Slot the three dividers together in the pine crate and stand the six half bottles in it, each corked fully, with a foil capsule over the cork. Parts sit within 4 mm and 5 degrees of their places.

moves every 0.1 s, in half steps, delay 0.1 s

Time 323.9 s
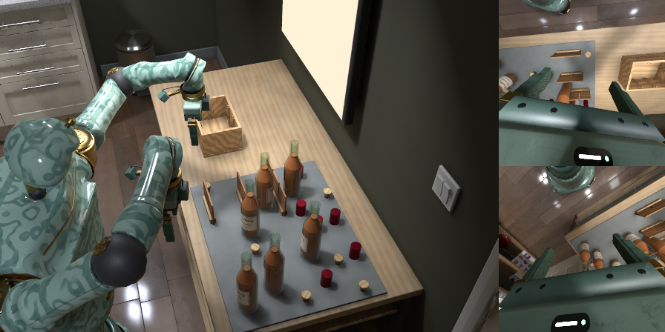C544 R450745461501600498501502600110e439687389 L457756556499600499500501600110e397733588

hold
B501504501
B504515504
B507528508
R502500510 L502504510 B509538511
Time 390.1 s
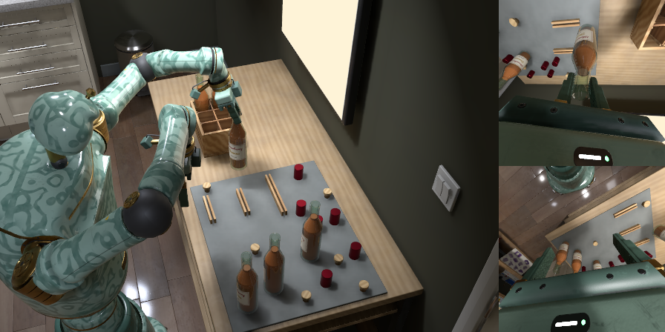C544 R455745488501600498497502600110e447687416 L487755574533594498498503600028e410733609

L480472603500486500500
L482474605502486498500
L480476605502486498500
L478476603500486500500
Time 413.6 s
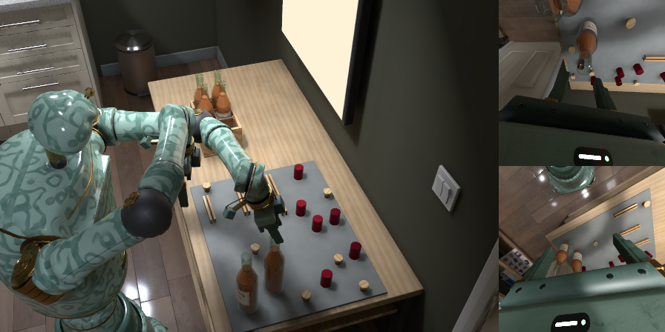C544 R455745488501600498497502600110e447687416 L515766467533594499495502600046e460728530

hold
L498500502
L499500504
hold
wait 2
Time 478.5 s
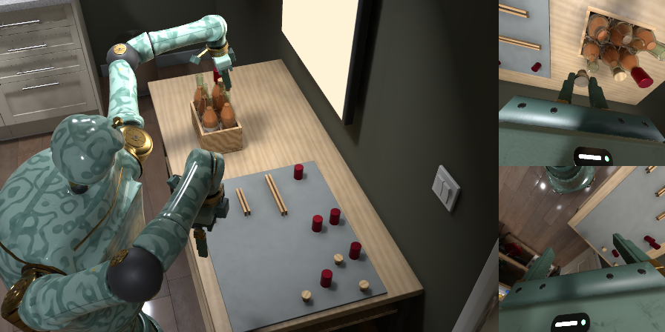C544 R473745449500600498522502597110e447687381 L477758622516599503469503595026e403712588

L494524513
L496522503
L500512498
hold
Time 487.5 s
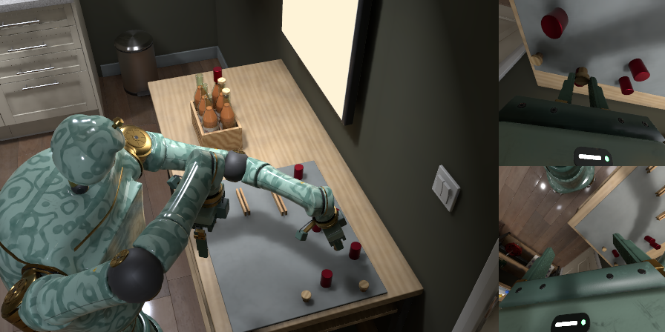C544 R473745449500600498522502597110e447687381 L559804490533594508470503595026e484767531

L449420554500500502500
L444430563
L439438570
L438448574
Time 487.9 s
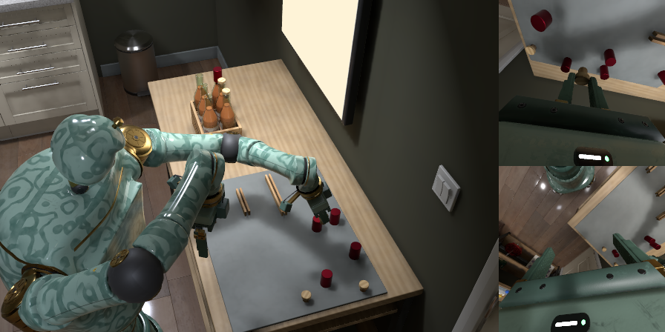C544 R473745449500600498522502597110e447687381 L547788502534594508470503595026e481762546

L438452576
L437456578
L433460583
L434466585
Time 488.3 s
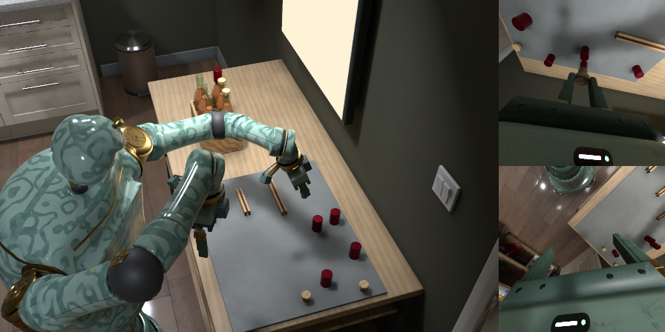C544 R473745449500600498522502597110e447687381 L534778518534594508470503595026e472754564

L436468586
L438470586
L437474590
L437478592
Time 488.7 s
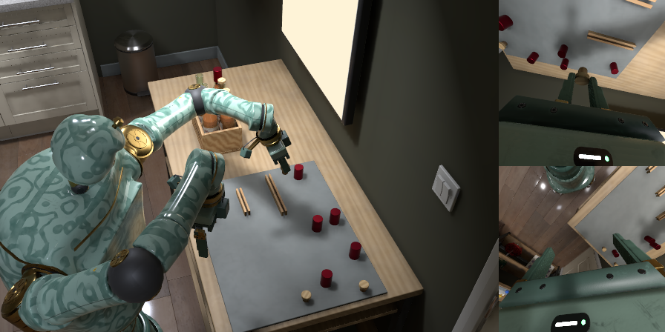C544 R473745449500600498522502597110e447687381 L521771537533594508470503595026e455744580

L438478596
L440476596
L441474592
L443474591e394436498
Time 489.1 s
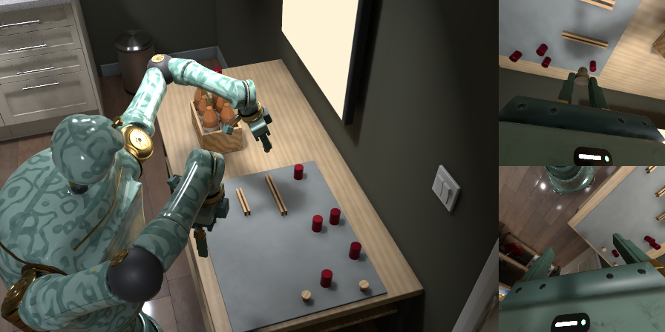C544 R473745449500600498522502597110e447687381 L508767557533594508470502595026e430723590

L443478591e404464495
L441478592e409480492
L441478592
L443480591
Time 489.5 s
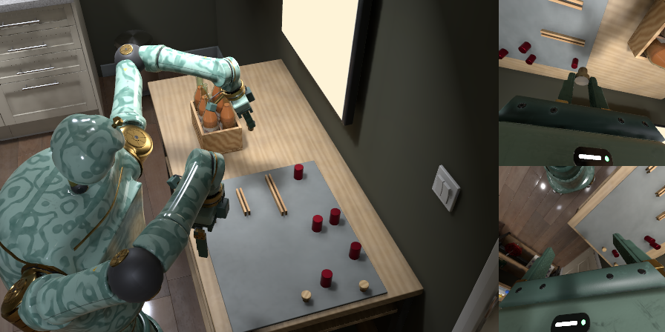C544 R473745449500600498522502597110e447687381 L496762577533594508470503595026e408713589

L443484593
L443486593
L441486592e454514490
L443484591e462518492
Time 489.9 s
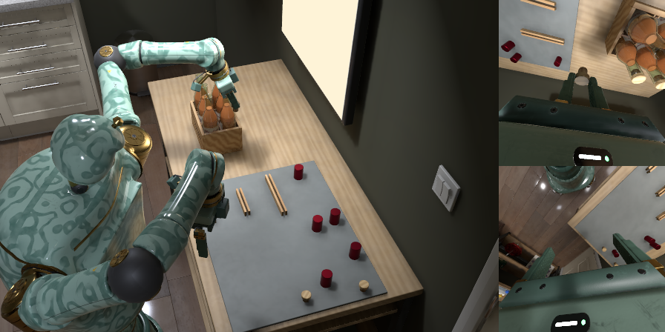C544 R473745449500600498522502597110e447687381 L483758597533594508470503595026e393712586

L447484591e475514494
L449486592e483512497
L451488592e492512499
L451490594e500512502
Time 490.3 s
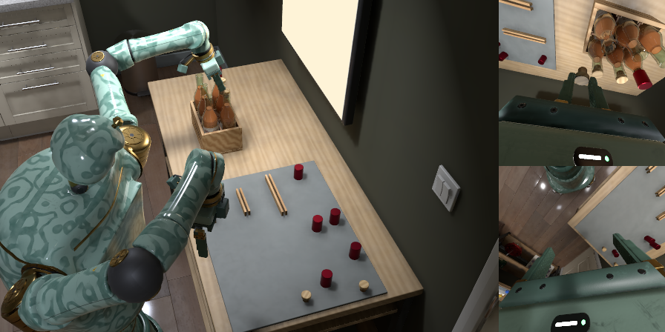C544 R473745449500600498522502597110e447687381 L472755616533594507470503595026e387716585

L452490596e509512506
L448492594e514512508
L445498591e518516511
L448504584e522516510
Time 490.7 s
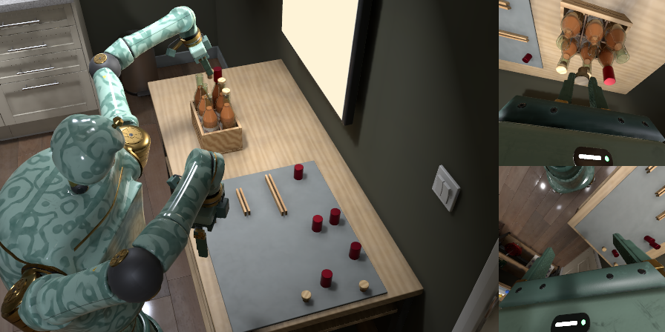C544 R473745449500600498522502597110e447687381 L461754637533594507470503595026e388719586

L454508575
L465518557
L478528536
L491528518
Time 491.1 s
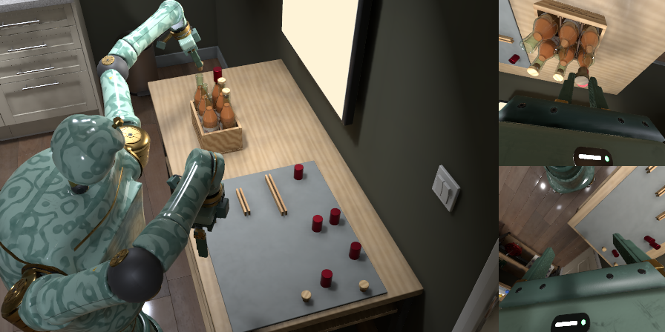C544 R473745449500600498522502597110e447687381 L452757651533594507470503595026e393722588

L499522504
L500512500
L500504500
hold
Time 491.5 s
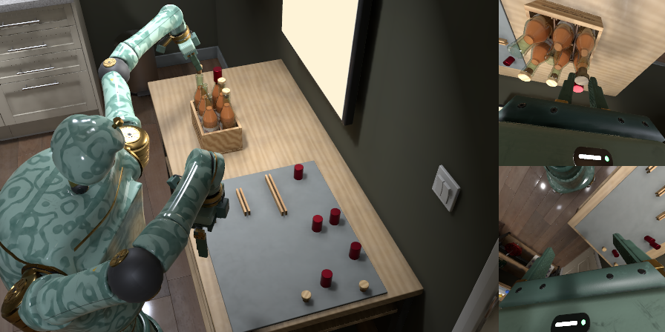C544 R473745449500600498522502597110e447687381 L451761653533594508470502595026e393725588

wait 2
L500502498
L499506496
L499510496
L502510498
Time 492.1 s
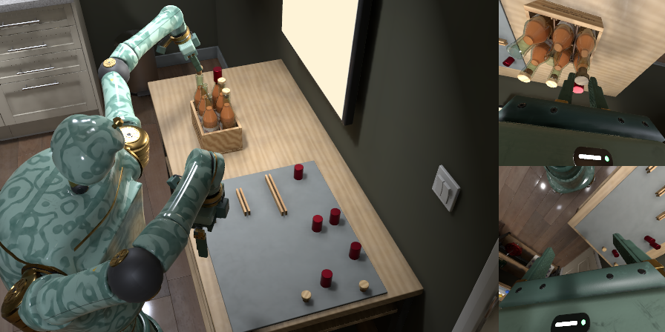C544 R473745449500600498522502597110e447687381 L451762652533594508470502595026e393725588

L502510498
L500510500
L498512500
L500512500
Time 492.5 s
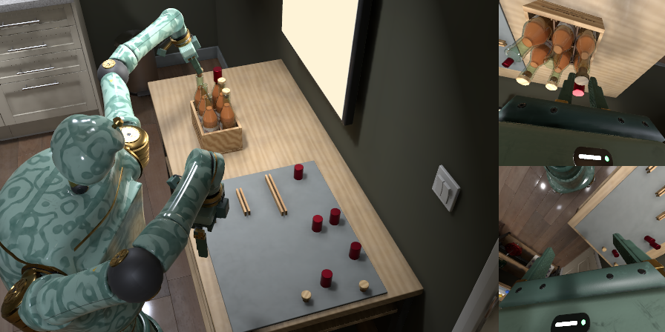C544 R473745449500600498522502597110e447687381 L451764652533594508470502595026e393726588

L500510498
L500510498
L500510498
L500510500
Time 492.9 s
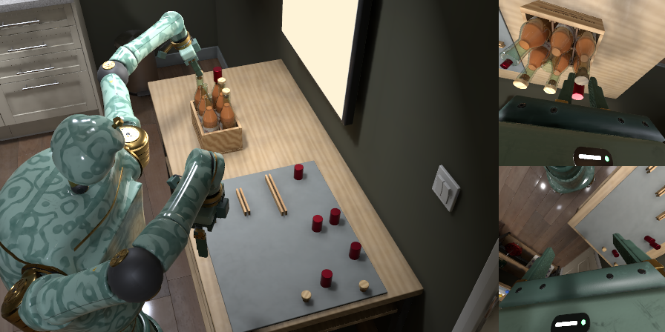C544 R473745449500600498522502597110e447687381 L451767652533594508470502595026e392727588

L500510500
L500512498
hold
L500502502500500500500
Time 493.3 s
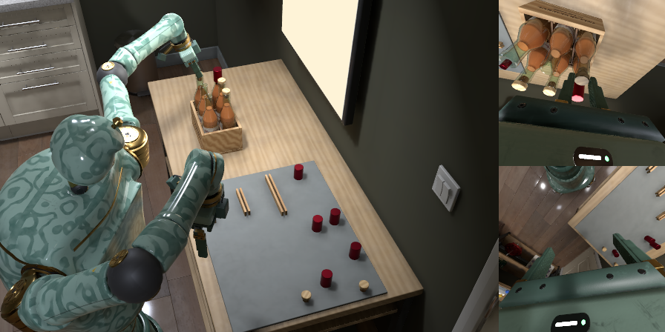C544 R473745449500600498522502597110e447687381 L451768652533594509469502595026e392728588

L500502502498500500500
hold
hold
hold
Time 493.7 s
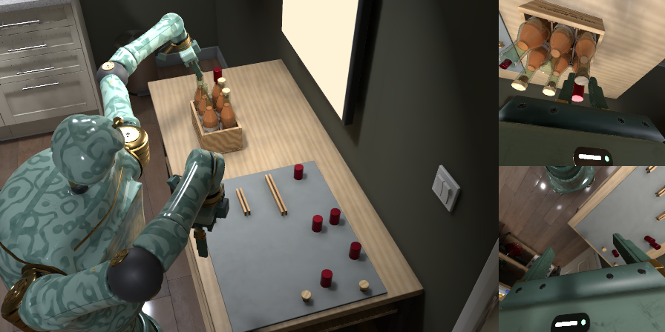C544 R473745449500600498522502597110e447687381 L451768652533594509469502595026e392728588

hold
L500500500500500500500
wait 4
L500500500500500500520
hold
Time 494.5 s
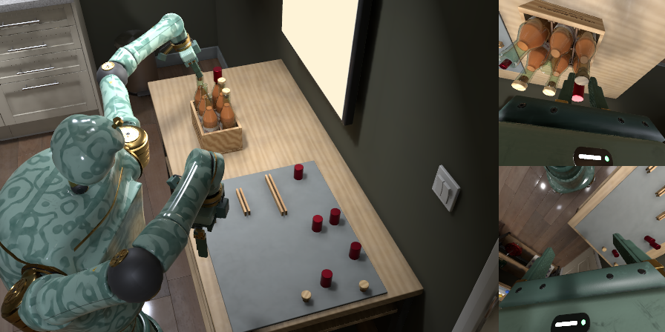C544 R473745449500600498522502597110e447687381 L451768652533594509469502595026e391728588

hold
hold
L500494498
L500482498498500500500
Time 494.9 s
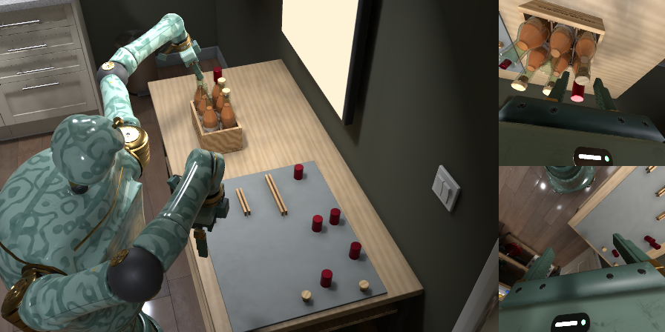C544 R473745449500600498522502597110e447687381 L451768652533594509469502595046e392728588

L504472487
L516466467
L529470444
L539480424500500502500
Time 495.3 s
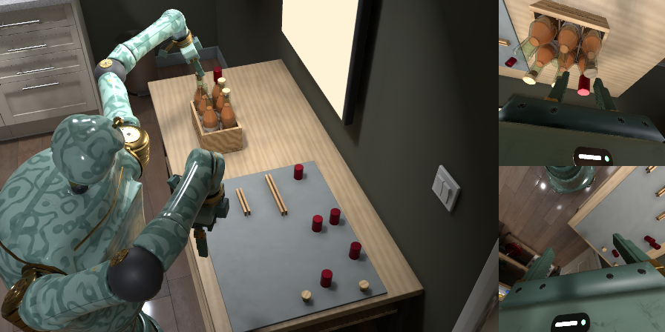C544 R473745449500600498522502597110e447687381 L454762647533594508469502595046e391725588

L543492409
L546500403
L548504402496502501500e491486494
L546506403496502503500e497488496
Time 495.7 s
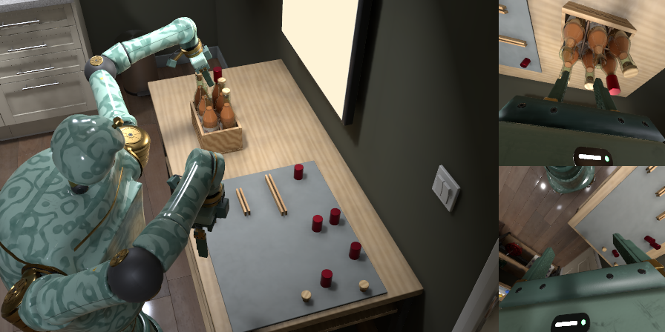C544 R473745449500600498522502597110e447687381 L463761628532594509469501595046e385720585

L546510403e504486499
L546514401498500502500e510482500
L544516401496500503500e519484503
L545518399e525486506
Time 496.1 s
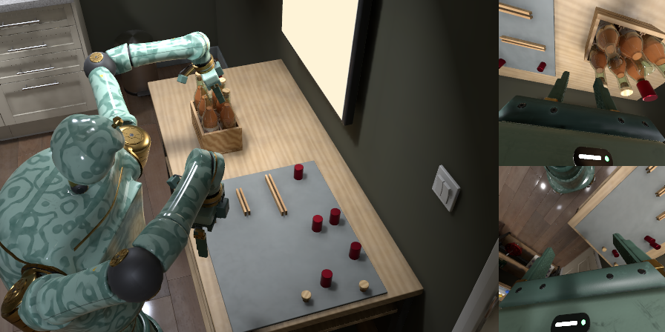C544 R473745449500600498522502597110e447687381 L473764607529595508469501595046e385717584

L545522399496502503500e534488510
L546522401e545490512
L546524401498500502500e555492515
L546526403498500502500e564498515
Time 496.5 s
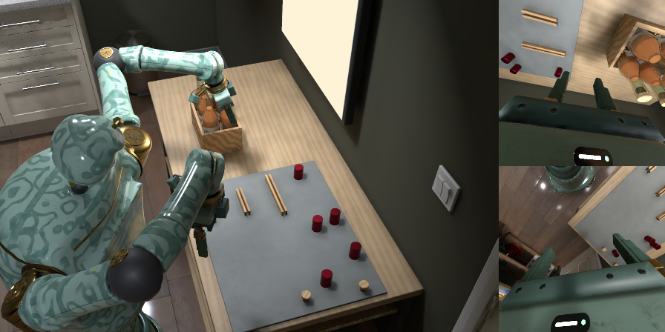C544 R473745449500600498522502597110e447687381 L483768586528596507469502595046e393714586

L544526401498502502500e572504516
L544526401498502502500e580512514
L544526401498500502500e590522513
L542526403498500502500e593534510
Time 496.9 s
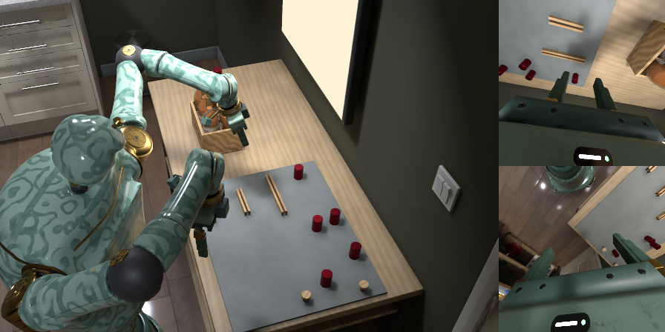C544 R473745449500600498522502597110e447687381 L493774565525597506470502595046e408714589

L540526404498500502500e598548505
L540524406498500502500e603564498
L541524408
L540526406498500502500
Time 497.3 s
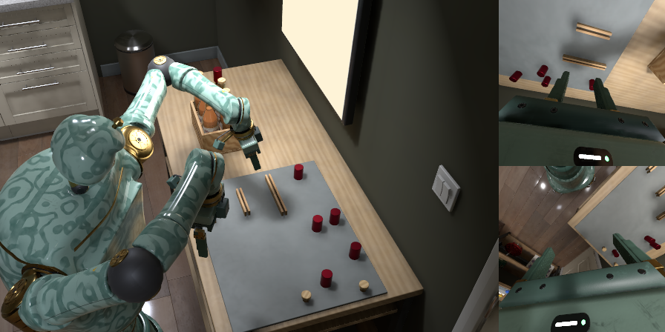C544 R473745449500600498522502597110e447687381 L501780545523597506469502595046e430725590

L538528404498500502500
L538530402498500502500
L537532400e594570435
L536530402498500502500
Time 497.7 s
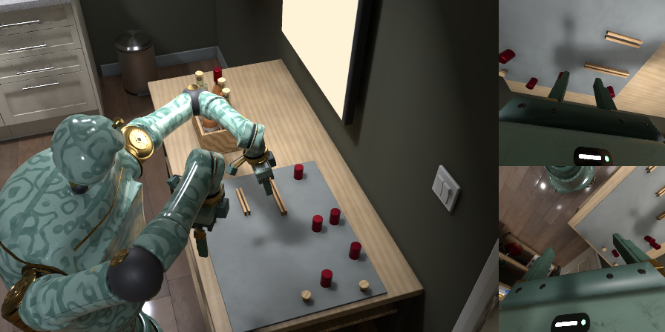C544 R473745449500600498522502597110e447687381 L510786524521598505469502595046e453745581

L536530402
L536532404498502502500
L538532406
L538532404498500502500
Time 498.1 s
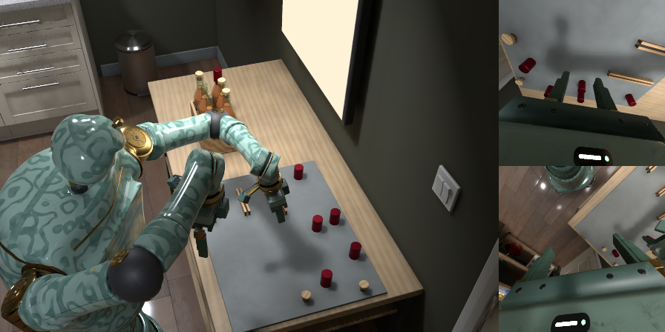C544 R473745449500600498522502597110e447687381 L518793503519598504470502595046e470756565

L536532406
L536534406498500500500e537536410
L536538406498500500500e530536405
L534540407498500502500e524532404
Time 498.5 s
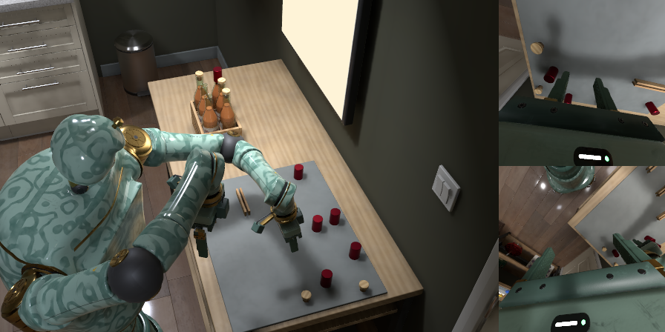C544 R473745449500600498522502597110e447687381 L526801483517599504469502595046e481762546

L535540409
L531542413
L525542424
L519544444
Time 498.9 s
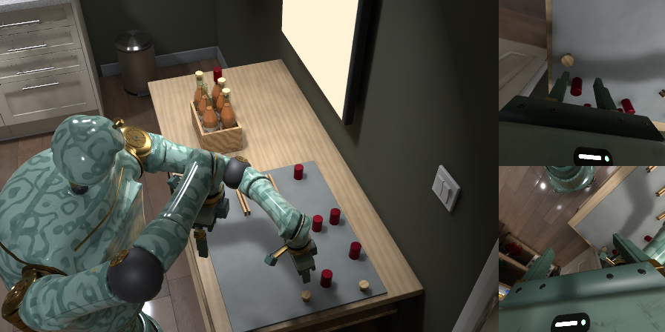C544 R473745449500600498522502597110e447687381 L534809463515599504469501595046e485768524

L511542468
L506534487
L502520500
L501508504
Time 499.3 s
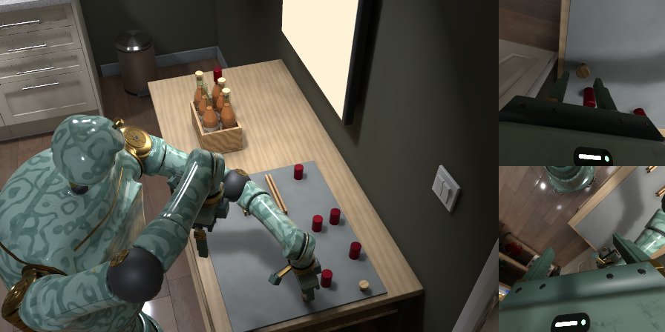C544 R473745449500600498522502597110e447687381 L536817457516599503469502595046e485771514

L500502502
hold
hold
L498512500
L498524500
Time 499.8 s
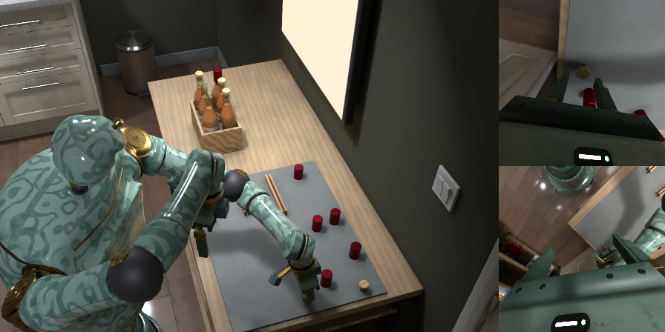C544 R473745449500600498522502597110e447687381 L536818457516599503469502595046e484771515

L498526500
L498520500
L498512500
hold
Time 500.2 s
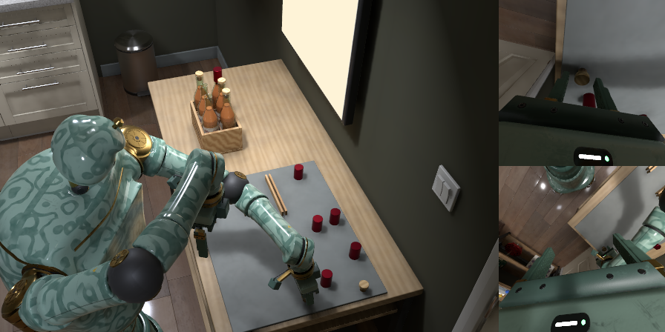C544 R473745449500600498522502597110e447687381 L536823457516599503469502595046e483773514

hold
L500498500500500498460
L500498500500500498460
L498500500500500500462
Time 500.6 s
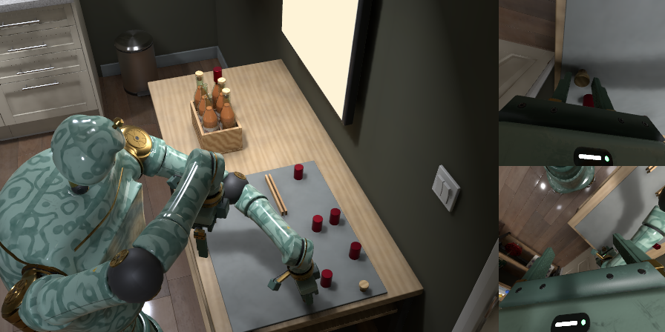C544 R473745449500600498522502597110e447687381 L536824457517599503469502595027e483774515

L498500500
L498496500
L498484500
L499470504
L491454520
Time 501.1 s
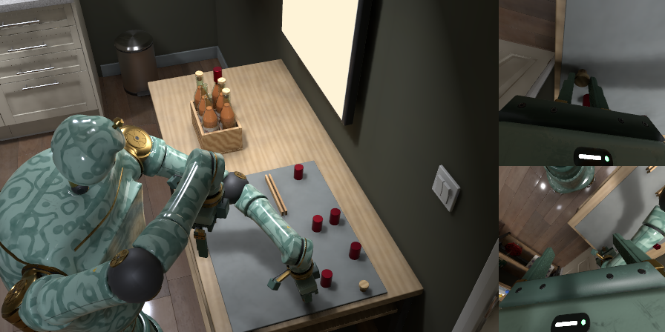C544 R473745449500600498522502597110e447687381 L535822457517599503469502595027e483773515

L483440540
L473436564
L466440581
L461444588
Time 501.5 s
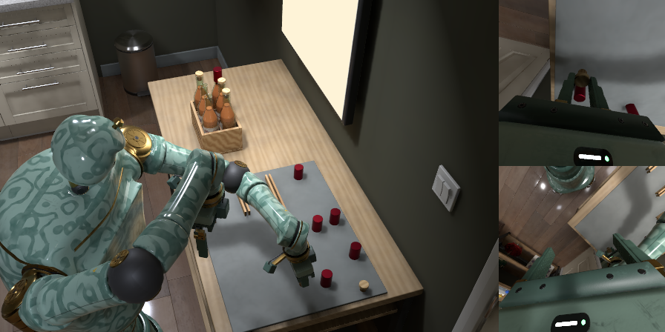C544 R473745449500600498522502597110e447687381 L532811465517598502469503595027e484770525

L461448590
L461450590
L461452592
L462456596
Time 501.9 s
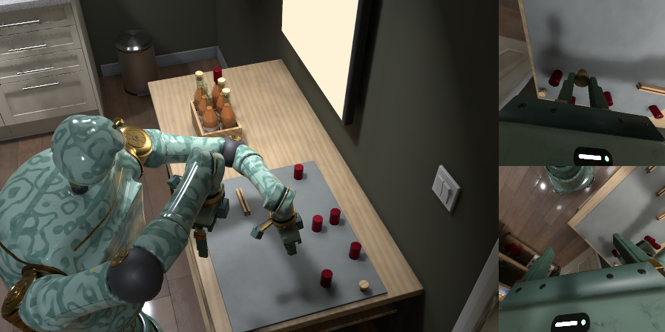C544 R473745449500600498522502597110e447687381 L524800484517598502469503595027e481763546

L462460596e454468585
L460462598e445468583
L460462598
L460464598
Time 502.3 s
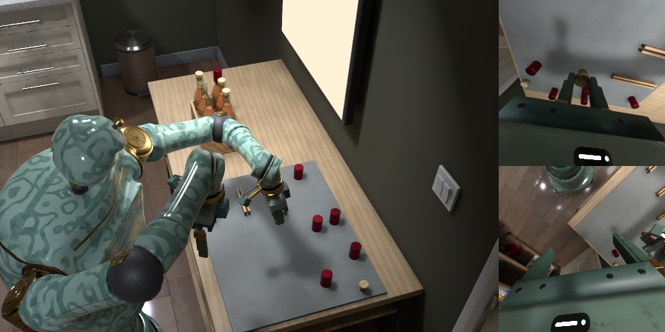C544 R473745449500600498522502597110e447687381 L516791504517598502469503595027e471755565

L458464599
L458466599
L458466597
L456468597
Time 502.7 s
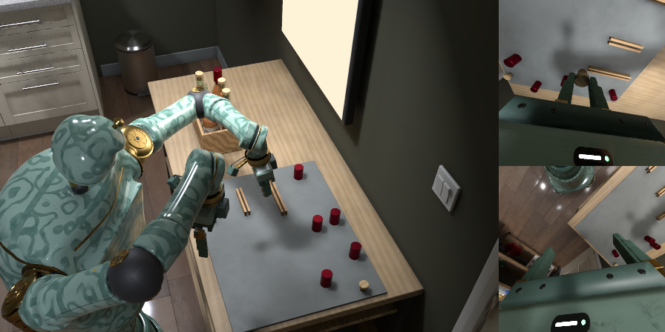C544 R473745449500600498522502597110e447687381 L508783525517598503469503595027e454744581

L456468595
L456468597
L456468599
L459470601
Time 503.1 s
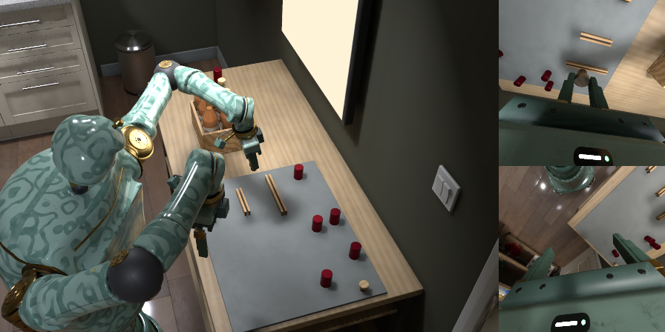C544 R473745449500600498522502597110e447687381 L498777546517599503469502595027e431726590

L461470602
L458472599e417474492
L456472595e423486491
L455474593e433490489
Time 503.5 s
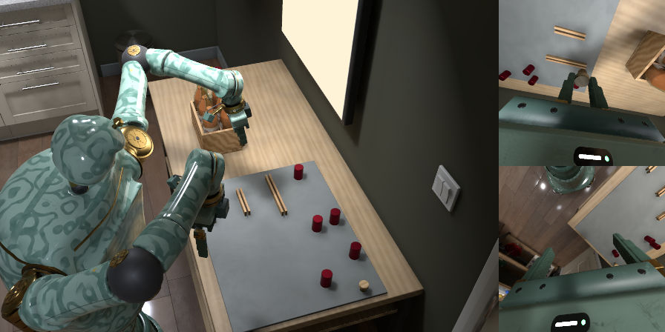C544 R473745449500600498522502597110e447687381 L490770567517599502469503595027e410714589

L455474593e443494490
L457474593e454498490
L459474592e462500490
L458474595e468502491
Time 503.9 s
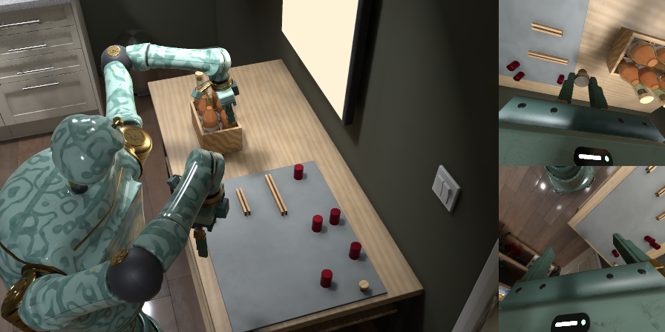C544 R473745449500600498522502597110e447687381 L480765588517599502469503595027e397713587

L456476597e475506494
L454478597e483508497
L453478600e489508498
L452480598e496508501
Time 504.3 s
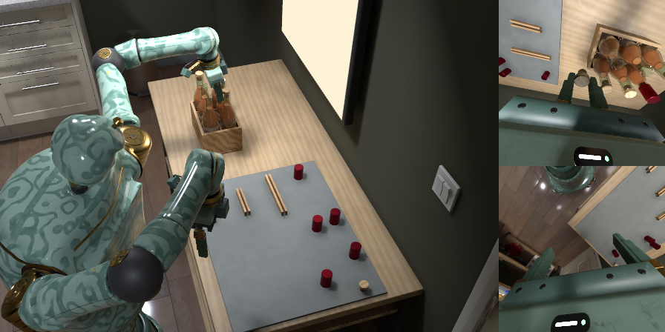C544 R473745449500600498522502597110e447687381 L471760609517599502469503595027e391715586

L453484593e503510504
L458492585
L462500574
L471512554
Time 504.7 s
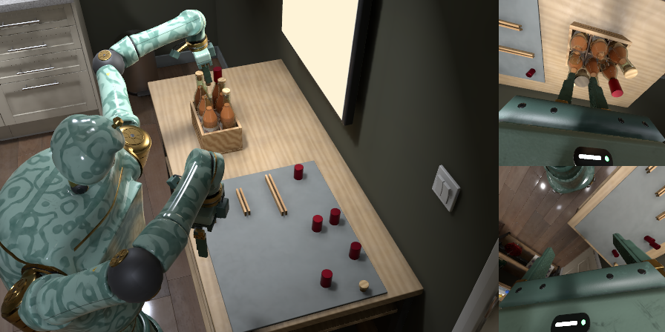C544 R473745449500600498522502597110e447687381 L461757629517599502469503595027e392717586

L480522534
L491524516
L495522505
hold
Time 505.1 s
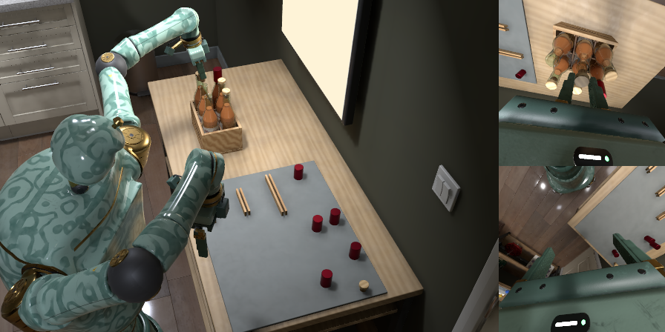C544 R473745449500600498522502597110e447687381 L456761637517599503469503595027e393720587

hold
hold
L502502500
L504504499
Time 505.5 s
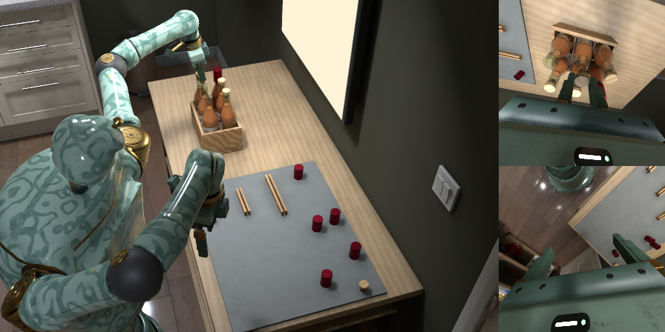C544 R473745449500600498522502597110e447687381 L456762637516599503469502595027e392720587

L502508500
L500508500
L500510500
L500510500
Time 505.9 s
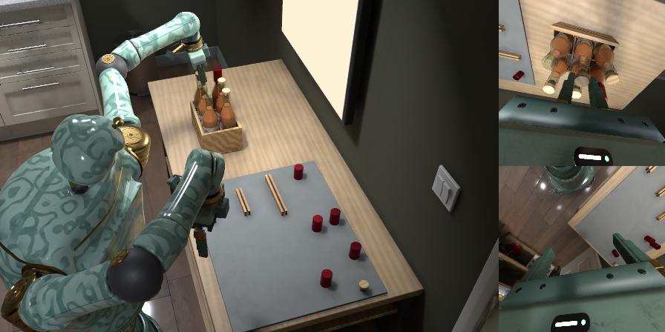C544 R473745449500600498522502597110e447687381 L456764637516599503469502595027e392721588

L500510500
L500510500
L500510500
L500510500
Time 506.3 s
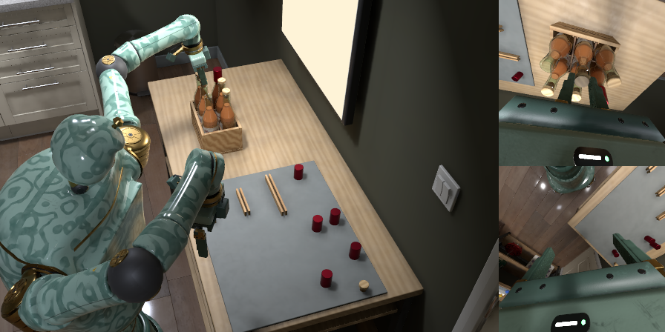C544 R473745449500600498522502597110e447687381 L456766637516599503469502595027e392722588

L500510500
L500510500
L500510498
L500510498
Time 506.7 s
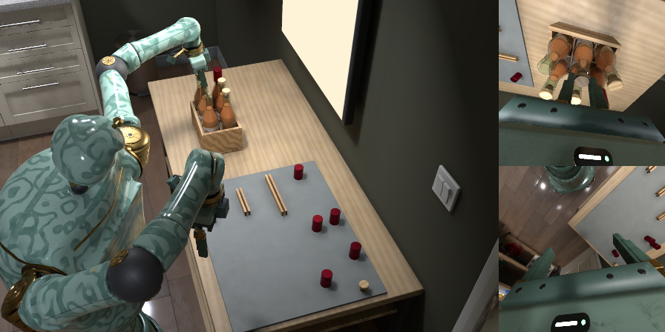C544 R473745449500600498522502597110e447687381 L457769637516599503469502595027e392723588

L500508500
hold
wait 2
L500500502
hold
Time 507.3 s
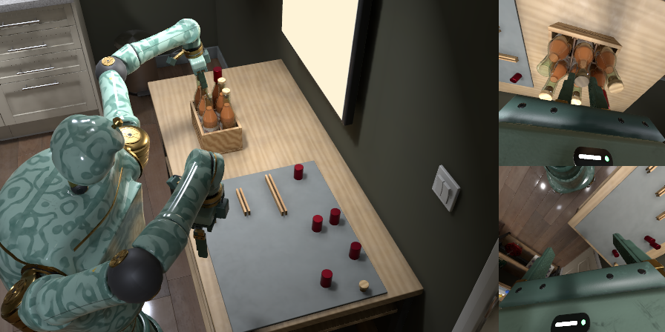C544 R473745449500600498522502597110e447687381 L456769637517599503469502595027e392723588

hold
hold
hold
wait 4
L500500500500500500519
